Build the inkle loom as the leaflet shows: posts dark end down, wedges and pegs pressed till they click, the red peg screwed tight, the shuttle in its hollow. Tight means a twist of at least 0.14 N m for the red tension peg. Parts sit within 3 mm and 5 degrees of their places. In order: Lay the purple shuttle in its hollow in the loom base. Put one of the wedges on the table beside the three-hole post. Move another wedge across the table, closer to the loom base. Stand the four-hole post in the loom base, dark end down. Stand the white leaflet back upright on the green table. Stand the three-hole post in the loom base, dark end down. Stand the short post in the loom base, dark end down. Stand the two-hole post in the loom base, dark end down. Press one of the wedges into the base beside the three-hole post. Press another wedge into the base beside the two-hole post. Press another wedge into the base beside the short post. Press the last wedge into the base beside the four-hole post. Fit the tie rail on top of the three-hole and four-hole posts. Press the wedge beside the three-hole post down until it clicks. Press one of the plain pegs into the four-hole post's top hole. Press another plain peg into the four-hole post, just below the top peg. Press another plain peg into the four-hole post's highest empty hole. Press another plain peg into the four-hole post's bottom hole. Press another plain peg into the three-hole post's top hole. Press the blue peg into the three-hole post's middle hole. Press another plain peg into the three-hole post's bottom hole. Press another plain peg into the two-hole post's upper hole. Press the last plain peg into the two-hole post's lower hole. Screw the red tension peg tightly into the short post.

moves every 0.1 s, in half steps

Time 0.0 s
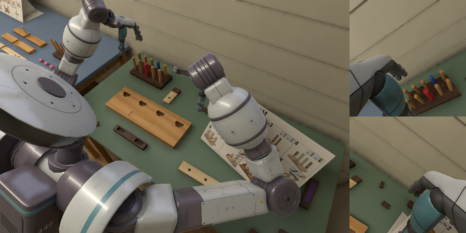C553 R531651387500600500553500585119t521487652i530630654m506630655e576667296 L441647471500600499446499416119t521514652i530370654m506370654e350676443

hold
B496500500
B487500500
B474500500
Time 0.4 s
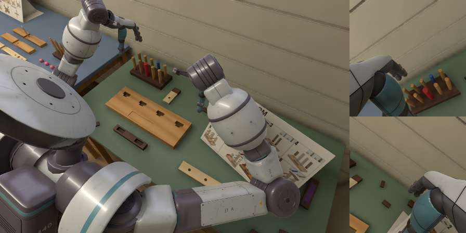C553 R530652385500600499553501585119t521487652i530630654m506630655e575667294 L440648469499600499446499416119t521514652i530370654m506370654e350676441

B461500500
B449500500
B440500500
B434500500
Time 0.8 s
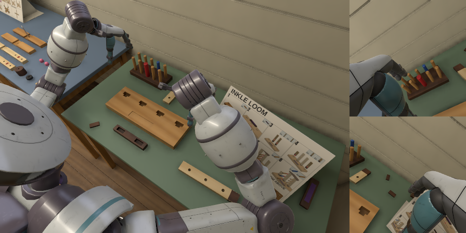C553 R520651369500600499553501585119t521487652i530630654m506630655e565667279 L431647454499600499446499416119t521514652i530370654m506370654e340676426

B431500500
B431500500
B434500501
B440500501
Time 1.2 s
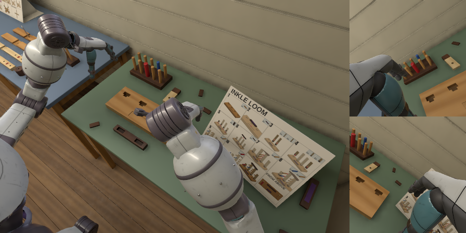C553 R504651343500600500553500585119t521487652i530630654m506630655e550667255 L414646427500600500446500416119t521514652i530370654m506370654e325676402

B447500500
B458500500
B470500500
B483500500
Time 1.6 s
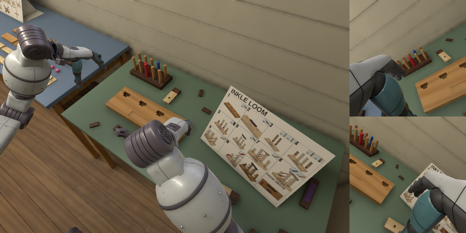C553 R495651329500600500553500585119t521487652i530630654m506630655e541667240 L405646413500600500446500416119t521514652i530370654m506370654e315676387

hold
hold
hold
hold
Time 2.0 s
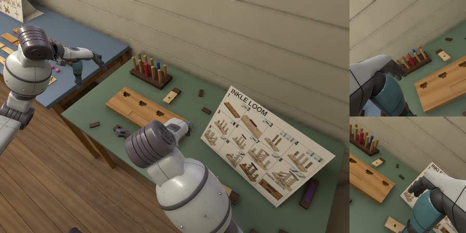C553 R495651330500600500553500585119t521487652i530630654m506630655e540667239 L406647414500600499446499416119t521514652i530370654m506370654e314676386

hold
hold
hold
hold
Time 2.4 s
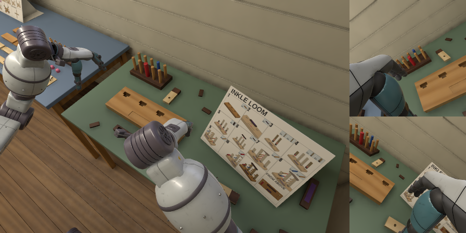C553 R495651330500600500553500585119t521487652i530630654m506630655e540667239 L405647414500600499446499416119t521514652i530370654m506370654e314676386

hold
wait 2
Ri499500500m500492500
Ri496500500m500468494
Ri493500499m501438471
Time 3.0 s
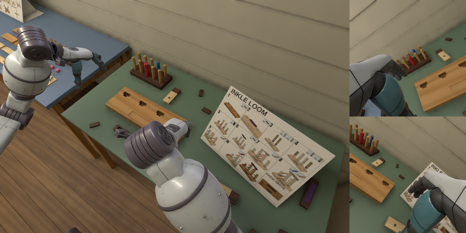C553 R495651330500600500553500585117t521486652i529629654m506619654e540667239 L405647414500600499446499416119t521514652i530370654m506370654e314676386

Ri493500499m502435445
hold
Rm502485471
Rm501497491
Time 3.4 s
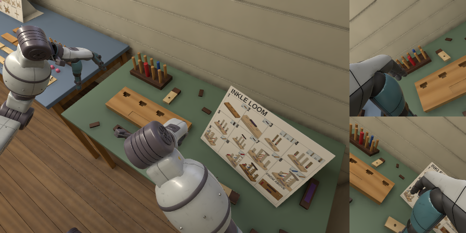C553 R495651330500600500553500585085t521486652i522629653m508555600e540667239 L405647414500600499446499416119t521514652i530370654m506370654e314676386

Rm501499493
hold
Rm500500496
hold
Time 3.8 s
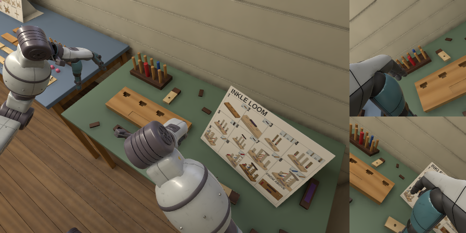C553 R495651330500600500553500585085t521486652i522629653m509554593e540667239 L405647414500600499446499416119t521514652i530370654m506370654e314676386

hold
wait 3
R515502488498498494500t500503501i500490502e510480469
R531506474496494489500t500506501i500486502e519458431
R551510453492490484500t500509501i500485501e526434388
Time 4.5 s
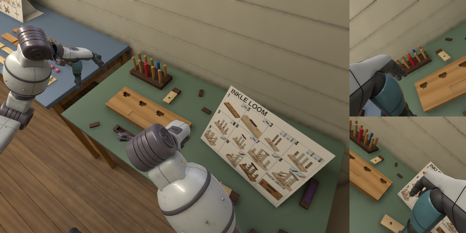C553 R498652328504600498551500586078t522489653i522621654m509554593e542663233 L405647414500600499446499416119t521514652i530370654m506370654e314676386

R564514442491488482500t500511500i500488500e522422359
R575516433490486478500t500511500i500489500e511432353
R580516427489484476500t500511500i500489496
R583518426488484474500t500511500i501489491
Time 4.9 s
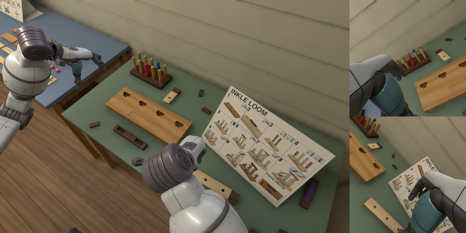C553 R515655313522597491541499591054t522504653i522603652m509554593e544651206 L405647414500600499446499416119t521514652i530370654m506370654e314676386

R587518429489484476500t500510499i502490485
R587516431490484478500t500510494i501495491
R590512432492482479500t502511487i501497492
R592508433494482483500t503511481i501497494
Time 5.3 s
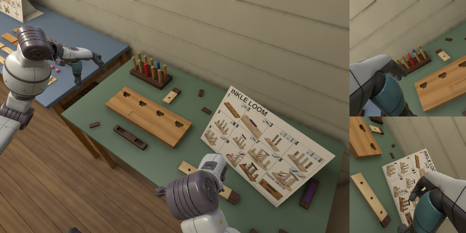C553 R533658299538592488530500595036t523518645i524594639m509554593e539644180 L406647414500600499446499416119t521514652i530370654m506370654e314676386

R596506436494482485500t501511495i501494496m500500499
R598502442498482488500t499498503i500500499m499500500
R601500445499482492500t499500498i500501499m500500501
R604498446500482494500t500502496i500498499m500500499
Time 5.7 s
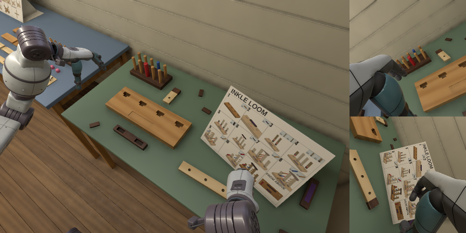C553 R553658287546589491518501598030t523522640i524593636m508554593e529630157 L405647414500600499446499416119t521514652i530370654m506370654e314676386

R605496450500480496500t501511493i501491497m501500496
R606494452504480499500t501500496i500501500m500500499e457460448
R609492455504480500500m500500501
R610490457504480500500t500495498i499506501
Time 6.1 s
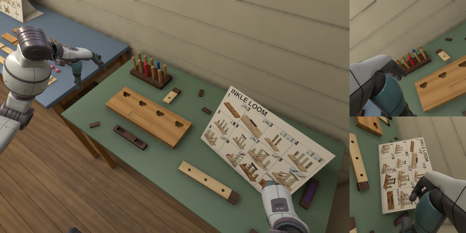C553 R575657278548588499504499600028t524525634i525592635m508554592e520622146 L405647414500600499446499416119t521514652i530370654m506370654e314676386

R610492459503480503500
R612492462503478503500
R612498469503476503500
R613508477503474503500
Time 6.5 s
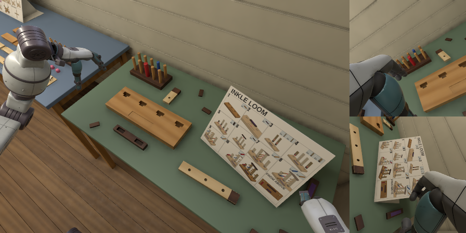C553 R597655271545589508488497599029t524524634i524593635m508554592e521623146 L405647414500600500446499416119t521514652i530370654m506370654e314676386

R614516485503472501500
R611532499502468499500
R605544512502466499500
R590562530499464498500
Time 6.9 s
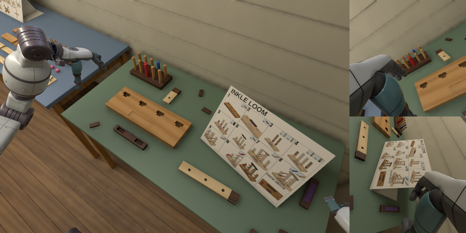C553 R619662272541589520467494594029t524524634i524593635m508554592e530633159 L405647413500600500446499416119t521514652i530370654m506370654e314676386

R574574545499464496500
R554584559498466494500e543558603
R540586566498468494500
R527586571497470493500
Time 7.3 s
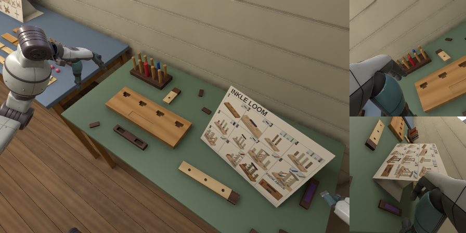C553 R629678283537588529445495583029t524524634i524593635m508554592e539645180 L405647414500600500446499416119t521514652i530370654m506370654e314676386

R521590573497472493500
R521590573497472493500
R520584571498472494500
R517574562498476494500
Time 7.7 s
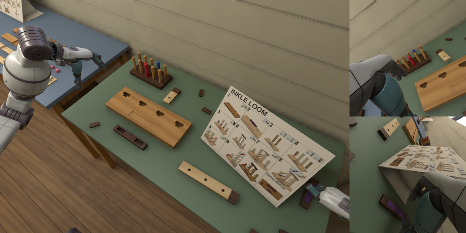C553 R633696298533587536429498570029t524524634i524593635m508554592e543655202 L406647414499600500446499416119t521514652i530370654m506370654e314676386

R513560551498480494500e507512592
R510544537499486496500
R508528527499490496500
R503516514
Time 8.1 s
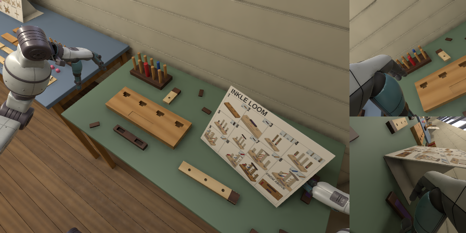C553 R635704305531587539422500563029t524524634i524593635m508554592e544657219 L405647414499600500446499416119t521514652i530370654m506370654e314676386

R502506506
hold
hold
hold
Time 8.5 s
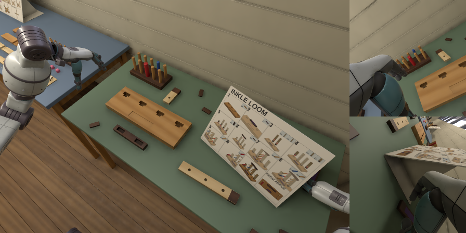C553 R635705305532587539422500563029t524524634i524593635m508554592e544657220 L405647414500600499446499416119t521514652i530370654m506370654e314676386

hold
R500488500
R501478502
R504486511500502500500
R506504521501504502500
